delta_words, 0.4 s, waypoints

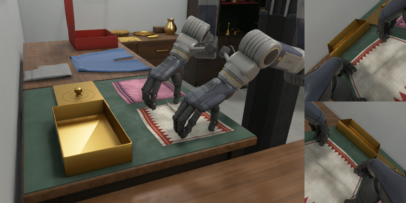R 42 337 745, -1 100 -7, -84 -5 -54, 70, tips 15 5 124, 21 89 125, 4 89 125, -12 90 122, -28 92 108. L 114 338 597, -6 100 4, 97 4 22, 70, tips 15 -4 125, 21 -89 125, 4 -89 125, -13 -89 122, -28 -92 108. Base. Camera 359, 1 41 91, 100 -1 0

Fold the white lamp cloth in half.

R down 10 near 1 close 1t500500500i500500500m500500500r500500500l500500500 L down 10 away 1 tipaway 0 open 1t500500500i500500500m500500500r500500500l500500500 B500501500
